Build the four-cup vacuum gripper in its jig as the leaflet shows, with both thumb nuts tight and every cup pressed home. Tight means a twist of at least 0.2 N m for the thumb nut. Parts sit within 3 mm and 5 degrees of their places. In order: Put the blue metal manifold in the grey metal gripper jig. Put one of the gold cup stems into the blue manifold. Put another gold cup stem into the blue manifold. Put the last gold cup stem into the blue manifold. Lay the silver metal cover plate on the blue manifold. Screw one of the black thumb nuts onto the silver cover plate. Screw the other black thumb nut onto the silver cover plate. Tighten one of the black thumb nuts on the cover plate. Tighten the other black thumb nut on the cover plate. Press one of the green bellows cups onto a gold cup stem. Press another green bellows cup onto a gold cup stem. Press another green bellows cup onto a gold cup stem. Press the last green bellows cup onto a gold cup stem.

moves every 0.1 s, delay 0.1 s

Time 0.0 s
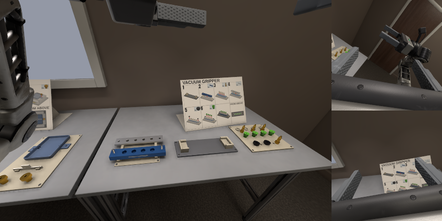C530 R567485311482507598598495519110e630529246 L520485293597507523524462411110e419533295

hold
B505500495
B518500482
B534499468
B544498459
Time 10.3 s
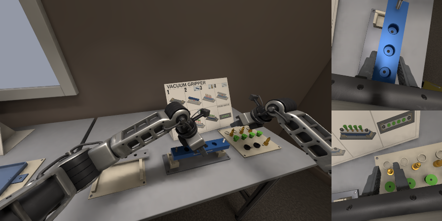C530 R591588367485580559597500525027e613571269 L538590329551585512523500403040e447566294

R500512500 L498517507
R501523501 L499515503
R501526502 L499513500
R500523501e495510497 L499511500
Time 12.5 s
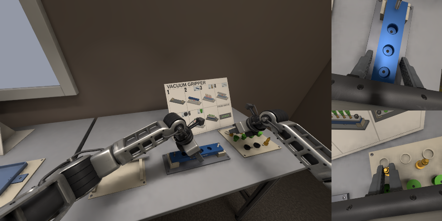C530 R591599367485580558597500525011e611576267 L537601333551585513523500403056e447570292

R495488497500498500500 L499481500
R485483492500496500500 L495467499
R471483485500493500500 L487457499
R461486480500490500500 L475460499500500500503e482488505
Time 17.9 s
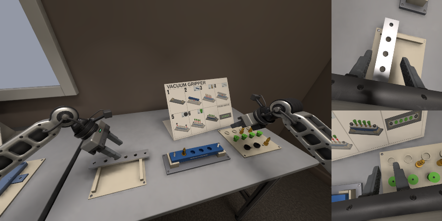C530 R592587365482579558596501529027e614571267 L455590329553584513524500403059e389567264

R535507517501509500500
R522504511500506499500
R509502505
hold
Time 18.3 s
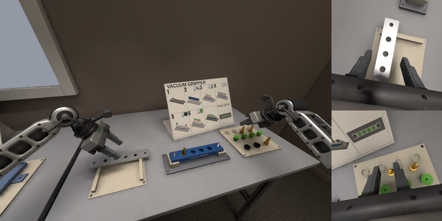C530 R608590372490579561599501515027e613570271 L455590329553584513524500403059e389567264

hold
hold
hold
R499510500
R499520500
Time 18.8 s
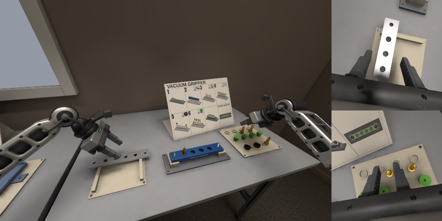C530 R608590372491579561599500515027e613570271 L455590329553584513524500403059e389567264

R500524500
R500519500
R500511500
R500504500
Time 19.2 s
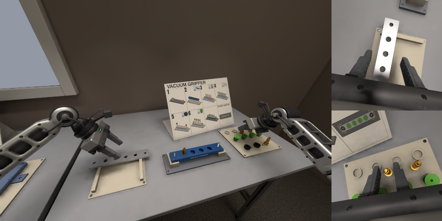C530 R608599372491579561599500515027e612573269 L455590329553584513524500403059e389567264

hold
R500500500500500500473
hold
hold
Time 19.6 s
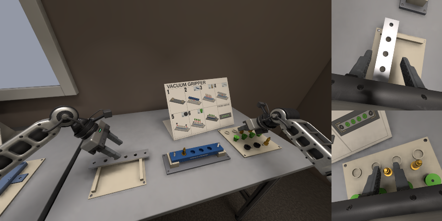C530 R608599372491579561599500515013e612573269 L455590329553584513524500403059e389567264

hold
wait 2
R496490498500499500500
R489481495500497500500
R475478488501493500500
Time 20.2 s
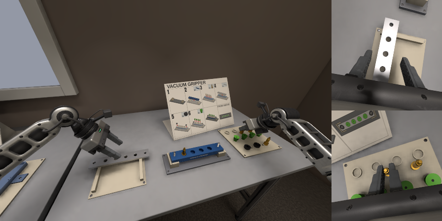C530 R607598372490579561599500515011e612573269 L455590329553584513524500403059e389567264

R462482481500489500500e503502492
R454488476500487500500
R451492476500486501500
R450494475499486501500
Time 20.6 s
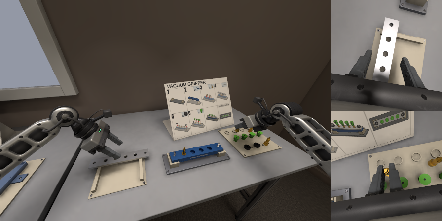C530 R593590365483579559596499529011e614573266 L455590329553584513524500403059e389567264

R450496475499486500500
R450497475500486500500
R450497475500485501500e494508501
R450496474500485501500e492508504
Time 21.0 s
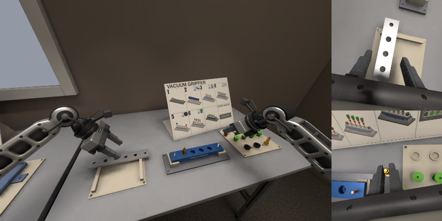C530 R572588354471579554588499547011e614574264 L455590329553584513524500403059e389567264

R450495475500486500500e491507507
R451495475500486500500e489506510
R451496475499486500500e487508512
R452497475499486500500
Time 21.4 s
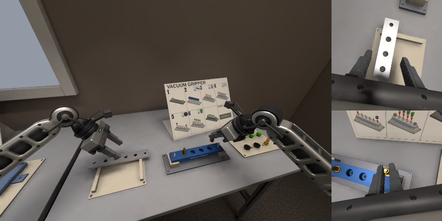C530 R550587344460579547576500565011e610578267 L455590329553584513524500403059e389567264

R454498476500487501500
R464503481500490501500
R477507488500493500500
R489506494
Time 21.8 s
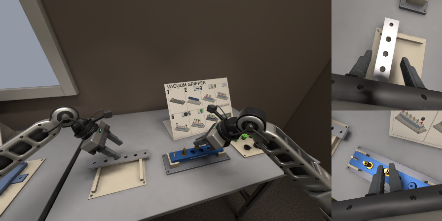C530 R532586334452579539563500578011e604581272 L455590329553584513524500403059e390567264

hold
hold
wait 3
R501501501
hold
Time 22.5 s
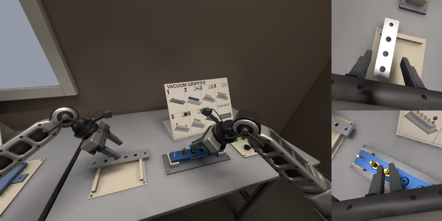C530 R529588332451579537561500579011e603582272 L455590329553584513524500403059e389567264

hold
hold
R499506499
R499511499
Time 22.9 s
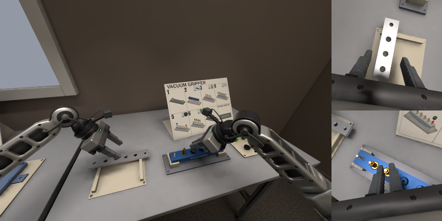C530 R529588333451579537561500579011e603582272 L455590329553584513524500403059e389567264

R500513499
R500512500
R500508500
hold
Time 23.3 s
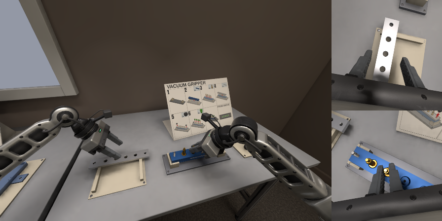C530 R529594332451579537561500579011e603584269 L455590329553584513524500403059e389567264

hold
R500501500500500500516
hold
hold
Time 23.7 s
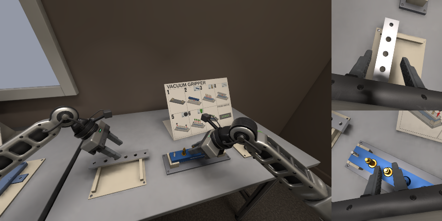C530 R529594332451579537561500579027e603584269 L455590329553584513524500403059e389567264

hold
R500493500
R501481500
R507471502500502500500
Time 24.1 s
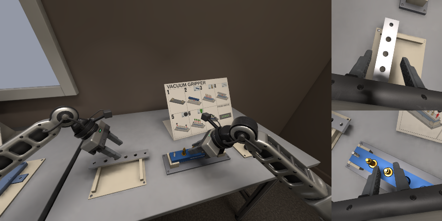C530 R529592332451579537561500579027e603584269 L455590329553584513524500403059e389567264

R517465504500505500500
R530471506500508500500e511487501
R543487509499512500500
R552501511499515500500
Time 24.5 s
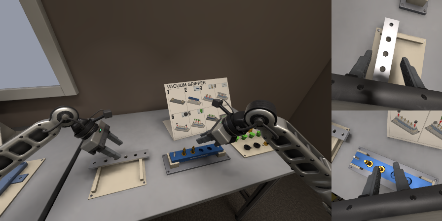C530 R538579334455579542568500574027e606578273 L455590329553584513524500403059e390567264

R556506512500516500500
R557508512500516500500e519493470
R557508512500516500500e514496472
R556508511500516499500e510496476
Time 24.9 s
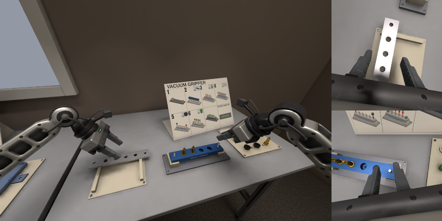C530 R562582339465579550583501556027e615574261 L455590329553584513524500403059e389567264

R557507511500516499500e507497480
R557507511500517499500e505499484
R557508511499517499500e503500488
R556508511499516499500
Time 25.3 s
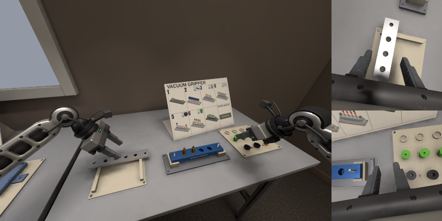C530 R587585344479579557594500534027e619573251 L455590329553584513524500403059e389567264

R556508511500516500500
R557507510500516500500
R556507510500516499500
R550506509500515499500
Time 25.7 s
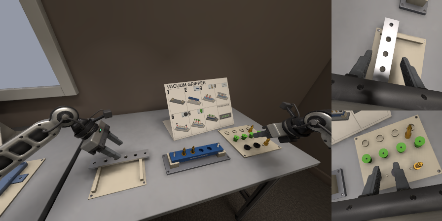C530 R611588348492580560599501511027e619573249 L455590329553584513524500403059e389567264

R538505506500511500500
R524503504500507500500
hold
R501500501500501499500
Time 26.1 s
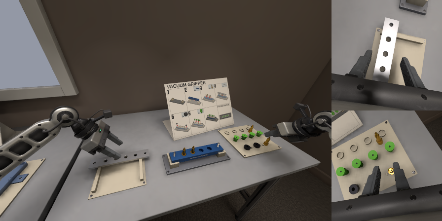C530 R625590350501580560600501497027e620571250 L455590329553584513524500403059e389567264

R499500500
hold
R501506501
R502516502
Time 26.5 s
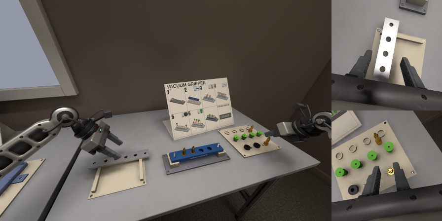C530 R625590351502580560600500497027e620571250 L455590329553584513524500403059e389567264

R502522502
R502522501e494511499
R501516501
R500508501
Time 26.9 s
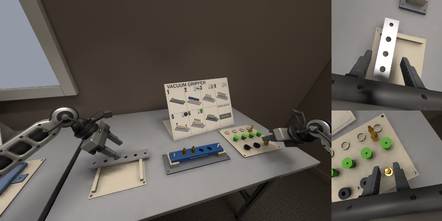C530 R626599351502580560600500497027e619574249 L455590329553584513524500403059e389567264

hold
hold
R500500500500500500473
hold
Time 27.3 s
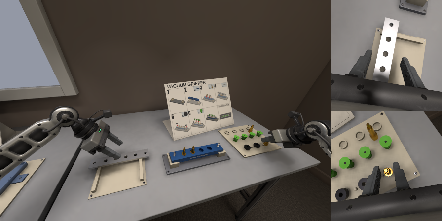C530 R626600351502580560600500497026e618575249 L455590329553584513524500403059e389567264

hold
hold
hold
hold
R499487499
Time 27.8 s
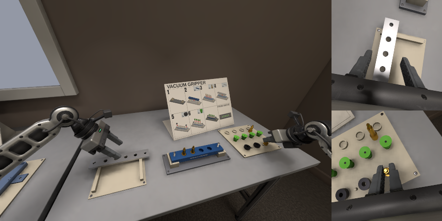C530 R626600351502580560600500497011e618575249 L455590329553584513524500403059e389567264

R494474499500499500500
R480465497500495500500
R464466494500491500500
R452474491500489500500
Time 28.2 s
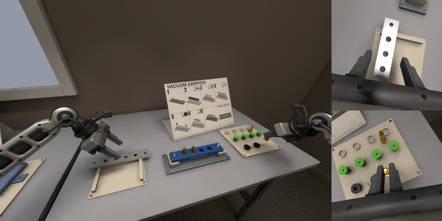C530 R620589350499580560600500502011e620572250 L455590329553584513524500403059e389567264

R446485490500487500500e499501503
R442494490500486500500e497505504
R441498489500486501500e496505505
R441499489500486501500
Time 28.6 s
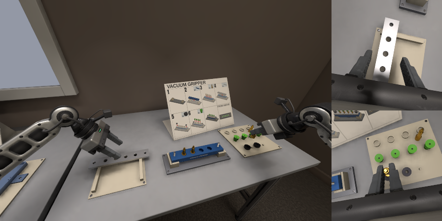C530 R597583346488580559598499520011e620571251 L455590329553584513524500403059e389567264

R441499489500485500500
R441499489500485500500
R441499489500486501500
R441499488500486501500e486510522
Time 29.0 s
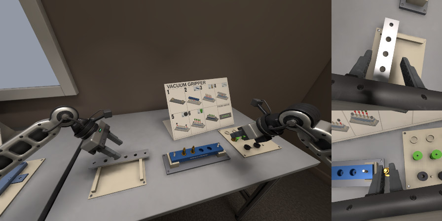C530 R572583341476580555592499540011e618572255 L455590329553584513524500403059e389567264

R441499488500486501500e482513525
R442501489500486500500e479513526
R447504490500487500500e478512524
R462511492500491500500
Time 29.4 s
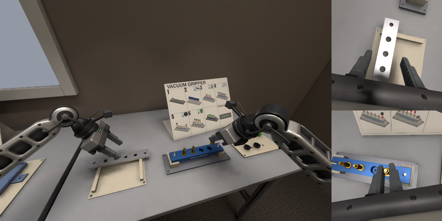C530 R547583337466580549581499558011e611577266 L455590329553584513524500403059e389567264

R479517495500495501500
R492513498
hold
R500501500
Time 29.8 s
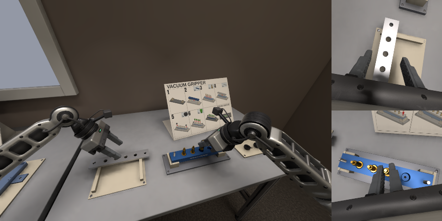C530 R539588335462580547577500563011e607581268 L455590329553584513524500403059e389567264

hold
hold
R501505500
R501510500
R500513500
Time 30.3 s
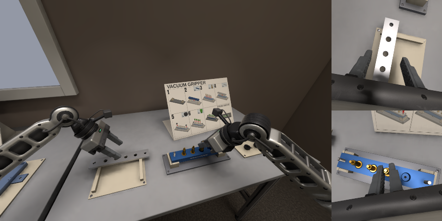C530 R539590335462580547578500563011e607581268 L455590329553584513524500403059e389567264

R500512500
R500507500
hold
R500500500
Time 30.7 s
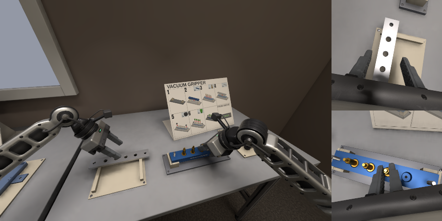C530 R539594335462580547578500563011e607582265 L455590329553584513524500403059e389567264

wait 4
R499499500
hold
hold
R500500500500500500516
hold
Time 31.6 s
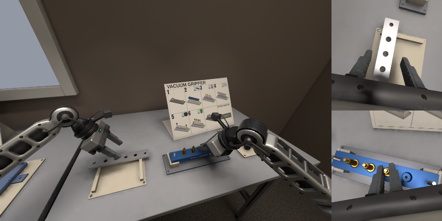C530 R539594335462580547578500563011e607582265 L455590329553584513524500403059e389567264

hold
hold
R500498500
R500488500
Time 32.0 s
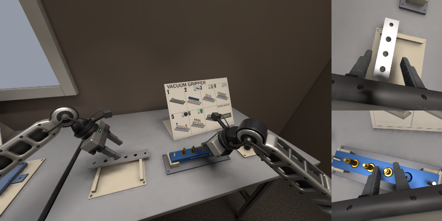C530 R539594335462580547578500563027e607582265 L455590329553584513524500403059e389567264

R502476501
R508463504500501500500
R516458508500503500500
R528469514500506500500
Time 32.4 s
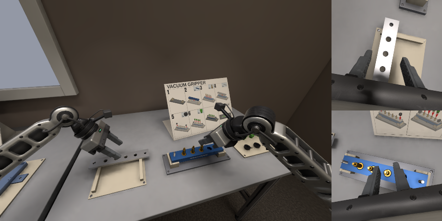C530 R541582336463580548578500562027e607579270 L455590329553584513524500403059e389567264

R539485519500508500500e510490497
R547499523500510500500
R549508525500511500500
R550511525500511500500
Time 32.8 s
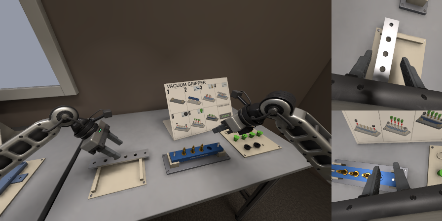C530 R558576344469580552586500552027e611573270 L455590329553584513524500403059e389567264

R551511524501511500500
R551510524501511500500
R550511525500511500500e502498497
R550511525500511499500e500499501
